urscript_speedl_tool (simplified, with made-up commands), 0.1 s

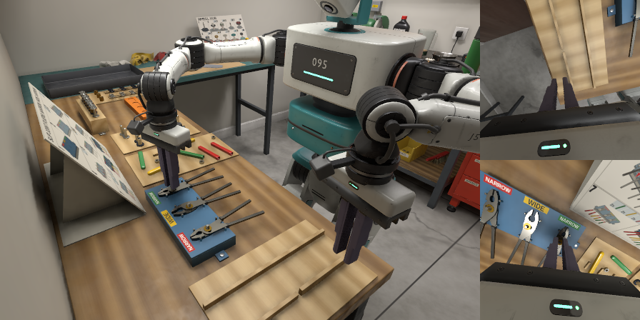R -178 461 632, 0 100 0, -81 0 59, 11. L 189 408 357, 0 100 0, -47 0 88, 15. Base. Camera 521, 0 53 85, 100 -1 0

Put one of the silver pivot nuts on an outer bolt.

right: speedl(in_tool([0.000, 0.000, 0.000, 0.00, 0.00, 0.00]), a=5)
right: rq_move(232)
left: speedl(in_tool([0.000, 0.000, 0.000, 0.00, 0.00, 0.00]), a=5)
left: rq_move(225)
set_base([0.000, 0.000, 0.00])
